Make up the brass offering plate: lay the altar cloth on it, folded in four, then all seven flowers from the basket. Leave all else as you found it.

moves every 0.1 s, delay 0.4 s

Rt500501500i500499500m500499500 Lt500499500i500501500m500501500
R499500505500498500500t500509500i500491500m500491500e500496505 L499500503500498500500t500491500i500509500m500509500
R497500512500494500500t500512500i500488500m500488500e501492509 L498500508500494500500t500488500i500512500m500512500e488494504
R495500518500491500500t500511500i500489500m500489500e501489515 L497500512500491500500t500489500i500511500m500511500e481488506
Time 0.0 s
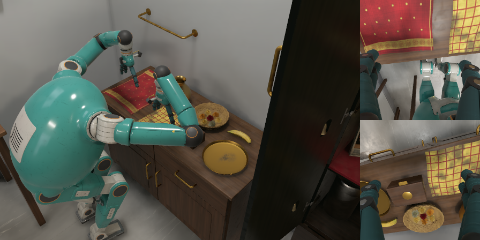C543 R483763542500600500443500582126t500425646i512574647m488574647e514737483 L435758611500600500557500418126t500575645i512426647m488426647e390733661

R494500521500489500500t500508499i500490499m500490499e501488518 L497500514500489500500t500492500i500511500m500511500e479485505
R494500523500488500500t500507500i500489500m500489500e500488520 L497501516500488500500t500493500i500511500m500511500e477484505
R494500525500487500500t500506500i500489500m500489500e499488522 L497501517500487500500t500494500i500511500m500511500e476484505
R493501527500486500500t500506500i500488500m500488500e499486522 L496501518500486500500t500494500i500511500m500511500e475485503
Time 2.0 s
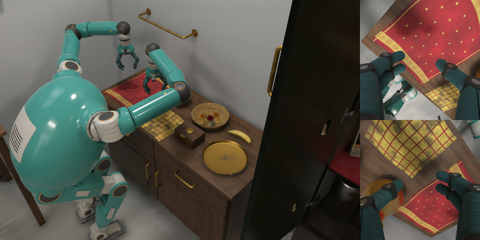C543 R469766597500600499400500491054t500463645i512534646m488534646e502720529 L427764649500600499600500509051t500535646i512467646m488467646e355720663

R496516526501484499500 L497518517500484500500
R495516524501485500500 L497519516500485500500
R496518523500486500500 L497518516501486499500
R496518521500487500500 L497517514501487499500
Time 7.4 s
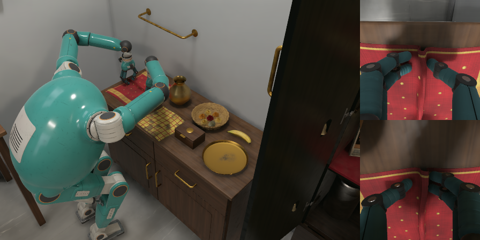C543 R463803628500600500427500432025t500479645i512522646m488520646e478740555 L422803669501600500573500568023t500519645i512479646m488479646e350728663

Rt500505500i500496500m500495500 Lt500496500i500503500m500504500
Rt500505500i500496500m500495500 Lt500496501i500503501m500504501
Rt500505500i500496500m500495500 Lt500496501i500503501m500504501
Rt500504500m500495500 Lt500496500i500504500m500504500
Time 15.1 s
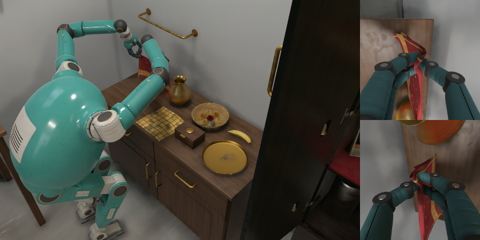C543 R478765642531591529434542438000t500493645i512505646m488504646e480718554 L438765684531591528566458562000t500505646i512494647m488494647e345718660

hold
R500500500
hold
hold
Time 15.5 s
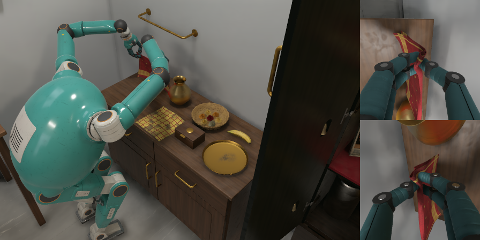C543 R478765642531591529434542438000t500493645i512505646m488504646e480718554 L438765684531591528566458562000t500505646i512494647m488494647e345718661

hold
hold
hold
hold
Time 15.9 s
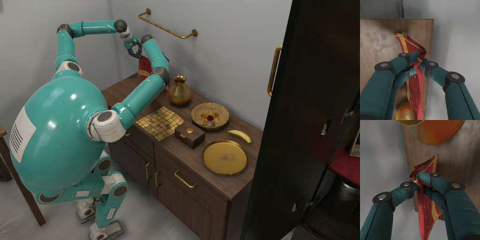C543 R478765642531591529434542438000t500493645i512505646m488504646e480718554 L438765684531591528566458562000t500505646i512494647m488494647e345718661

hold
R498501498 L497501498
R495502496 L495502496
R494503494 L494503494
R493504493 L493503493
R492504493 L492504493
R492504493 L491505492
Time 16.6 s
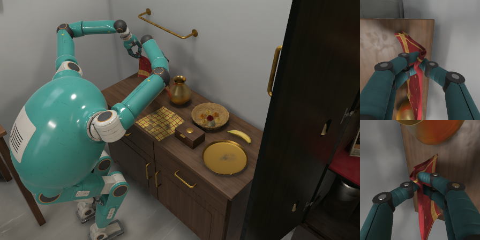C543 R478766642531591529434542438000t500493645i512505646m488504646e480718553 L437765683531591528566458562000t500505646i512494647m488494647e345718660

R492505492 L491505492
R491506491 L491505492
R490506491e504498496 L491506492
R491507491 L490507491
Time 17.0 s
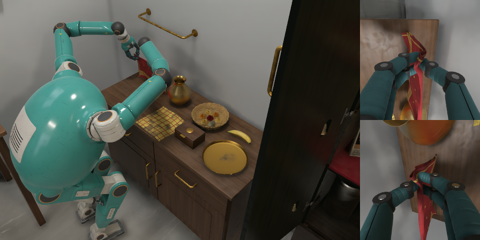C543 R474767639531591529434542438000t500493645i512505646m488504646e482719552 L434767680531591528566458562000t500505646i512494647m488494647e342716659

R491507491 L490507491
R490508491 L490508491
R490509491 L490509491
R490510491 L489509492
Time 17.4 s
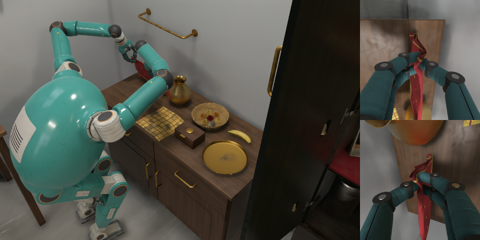C543 R471769636531591529434542438000t500493645i512505646m488504646e484719551 L431769677531591528566458562000t500505646i512494647m488494647e338713657

R490510491 L489510492
R490510491 L490510491
R490511491 L490510491
R490512491 L490511491
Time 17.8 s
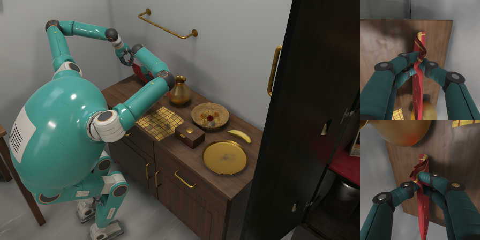C543 R466773631531591529434542438000t500493645i512505646m488504646e485720550 L426773672531591528566458562000t500505646i512494647m488494647e334709654

R490512491 L490512492e495499497
R490511492 L490512492e495499497
R491512492 L491512492
R491513492 L490513492
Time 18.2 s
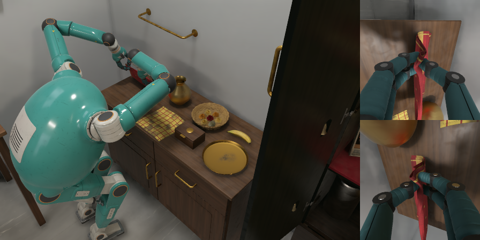C543 R462778627531591529434542438000t500493645i512505646m488504646e486722549 L421777668531591528566458562000t500505646i512494647m488494647e331706651

R491512492 L491512492
R491512493 L491513492
R492512493 L492513493
R492513493 L493512494
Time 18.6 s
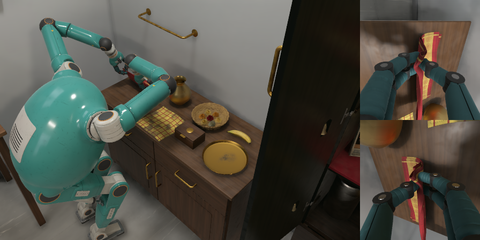C543 R458783624531591529434542438000t500493645i512505646m488504646e487724549 L417783665531591528566458562000t500505646i512494647m488494647e329705650

R493512494 L493512494
R493512494 L493512494
R494512494 L494511495
R494511494 L494511495
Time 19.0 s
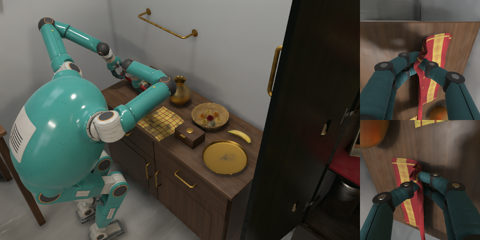C543 R454788620531591529434542438000t500493645i512505646m488504646e487727549 L414788661531591528566458562000t500505646i512494647m488494647e328704649

R495510495 L494511495
R495510495 L494510495
R496510495 L495509495
R496509496 L495508496e504499500
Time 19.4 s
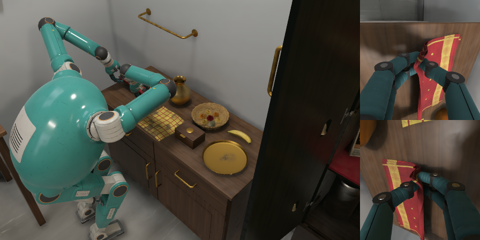C543 R452794618531591529434542438000t500493645i512505646m488504646e487730549 L411793659531591528566458562000t500505646i512494647m488494647e328703649

R496508497 L495508498500499500500e508491499
R496506497 L496507498e512488499
R498503498 L498504498e509491499
R500501499 L500501499
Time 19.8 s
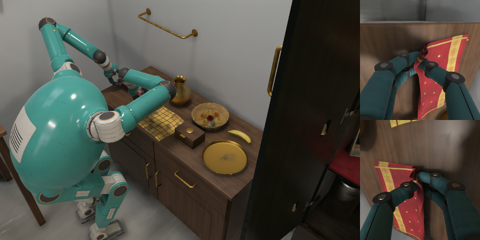C543 R450798616531591529434542438000t500493645i512505646m488504646e486733549 L409798656531591528566458562000t500505646i512494647m488494647e328704649

hold
hold
hold
R500500500499500501500i500489495 L500500500500500501500i500513494m500513494
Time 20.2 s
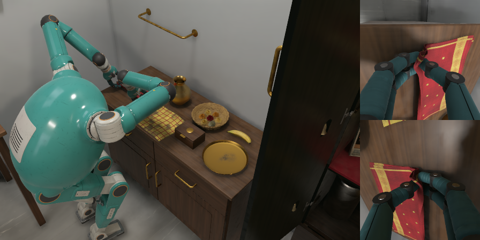C543 R448800615531591529434542438000t500493645i512505646m488504646e486734550 L408800656531591529566458562000t500505646i512494647m488494647e332700649

Rt500505497i500498498m500499498 L500500500499500502500t500494495i500504497m500504497
R500500500499500502500t500487501i500515501m500516501 L500500500498500502500t500513500i500486500m500487500
R500500499498500502500t500475501i500524501m500524501 Lt500526500i500477500m500477500
Rt500473501i500526501m500527501 L500499500499500502500t500530500i500473500m500473500
R499499500499500501500m500518500 L499499500498501502500t500519500i500482500m500482500
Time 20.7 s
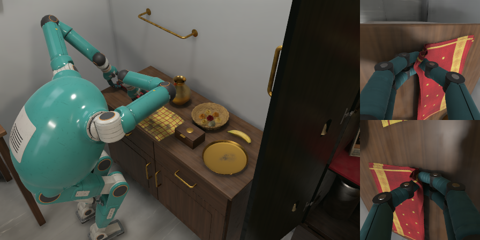C543 R448800615530591528434541438000t500493645i512505646m488504646e486735550 L408800655530591528566458562000t500505646i512494647m488494647e332700649

R499499500498500502500t500493500 L499500499498500502500
R499500500498500502500t500498500 L500500499499500502500
R500500500499500502500 L500500500499500501500
R500500499499500502500 L500499500498500501500
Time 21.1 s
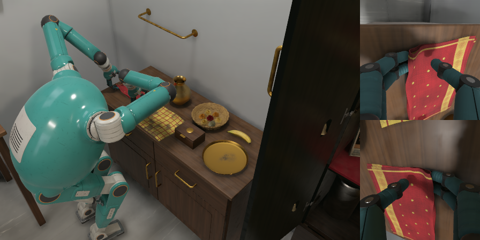C543 R448800614529592526433539437041t500470646i512528647m488527647e486735549 L408800655528592526567462563041t500530645i512472647m488472647e332701649

R500500499498500502500e500496500 L500499500498500502500
R500500500498500502500e500496500 L500500500498500502500
R500499500e500499500 L500500499498500502500
R500499500499500502500
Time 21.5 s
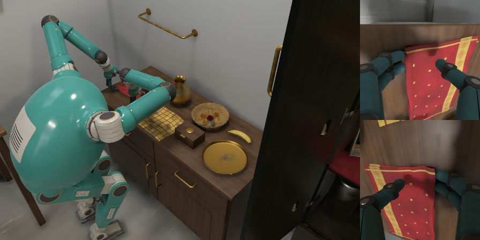C543 R448800614526594524432535436050t500466646i512533647m488533647e487735549 L407800655526594524568465564050t500534645i512467646m488467647e332701649

R500499500498500502500 L500499500499500502500
R500500500 L499500501499500502500
R499500500499500501500 L500500500499500501500
hold
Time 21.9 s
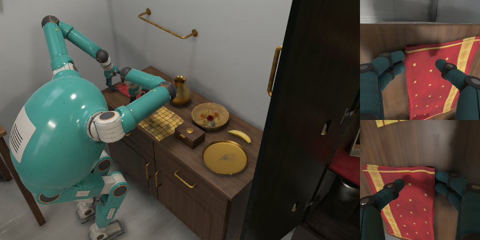C543 R448800614524595522431532435050t500466646i512533647m488533647e487734549 L407800655523595521569469565050t500534645i512467646m488467647e333701650

R500500500
hold
Rt500496500i500504500m500504500 L500499500t500504500i500496500m500496500
R500494501498502502500 L501494501499502502500
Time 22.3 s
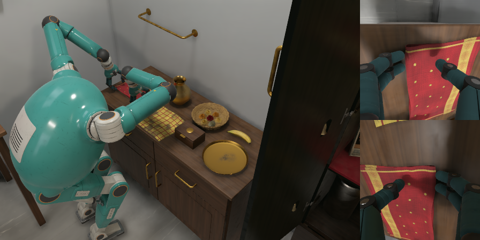C543 R448800614521596520430529435050t500466646i512533647m488533647e487734549 L407799655521596520570471565050t500534645i512467646m488467647e333702650

R499488501497505504500 L503489502497504504500
R499485502496506505500 L504486502496506505500
R498485502496506506500 L505485502495507506500
R497489503496508505500 L506488502496509505500
R496493503497511504500 L508493502497511504500
R495496504499513503500 L510496504499513503500
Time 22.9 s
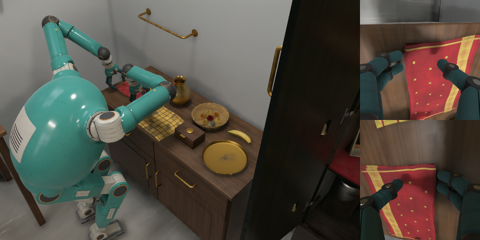C543 R447797614519597517427526436057t500463646i512536647m488536646e486733549 L408797655519597517572474564057t500538645i512464646m488464646e333702650

R495496504499514502500 L512496505499514503500
R493497505499515502500 L514496505499515503500
R492497506500516503500 L516497506500515502500
R491497506500516503500 L518498506500516502500
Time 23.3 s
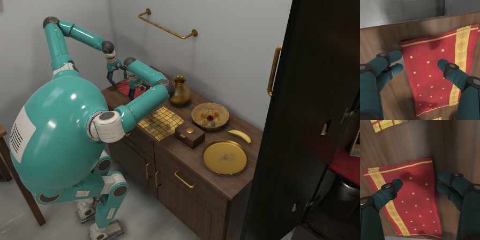C543 R446793615514599509418516445058t500462646i512537647m488537646e485732551 L410792656514599509582483555058t500538645i512463646m488464646e333704652

R491498507499517503500 L519497507499517503500
R490498508499517502500 L520498507499517503500
R490498508499517502500 L520499506500517503500
R491498509500517503500e489498507 L520499505500517502500
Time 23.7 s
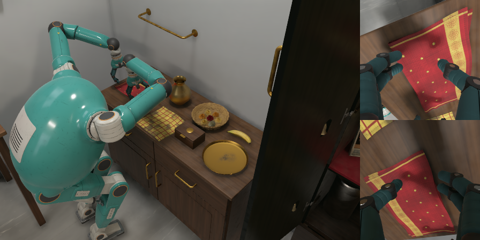C543 R443791617512599505407513465058t500462646i512537647m488537646e481733554 L416790658512599505593487536058t500538645i512463646m488464646e337714657

R492499510500517503500e489498507 L520499504500517502500
R493500510500518503500e488500508 L519500503500517503500
R493501510500518502500 L517501501500518502500
R494501510501517501500 L517501500501517501500
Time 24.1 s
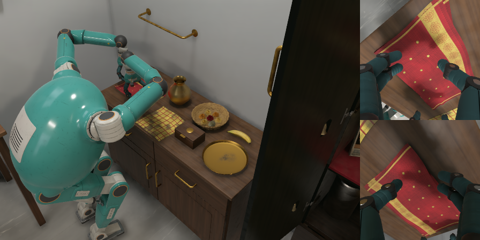C543 R439790620509600501401509489058t500462646i512537647m488537646e476733557 L424790661508600501599492511058t500538645i512463646m488464646e345728662

R493502510501516501500 L516502499501517501500
R494503510501516501500 L517503499501517501500
R494503510501516501500 L516504498501516501500
R495504510501516501500 L515504497501515501500
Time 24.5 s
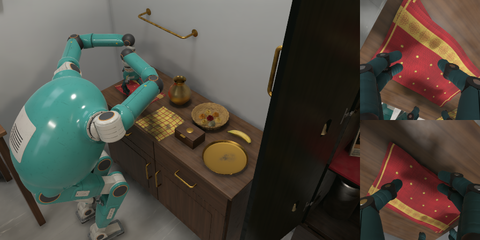C543 R436790624505600499401505513058t500462646i512537647m488537646e470733560 L431789662505600499599495488058t500538645i512463646m488464646e355736664

R495504509501515501500 L515504496500514501500
R495504509500514501500 L514504496500514501500
R495504509500513501500 L513504496501513501500
R495505509501512501500 L512504495501512500500
